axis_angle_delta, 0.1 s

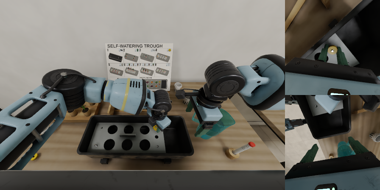R 350 -203 1042, 0 0 -100, 100 0 0, 99. L 393 -72 901, 0 0 -100, -81 -58 0, 28. Base. Head 0 46. Camera 136 0 1409, 70 0 -72, 0 -100 0

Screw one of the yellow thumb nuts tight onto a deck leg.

right position: 0.0 0.0 0.0
left position: 0.1 0.0 0.0; rotation: 0.01 0.00 -1.00 16.1; gripper: 0.0
base: 0.0 0.0 0.0
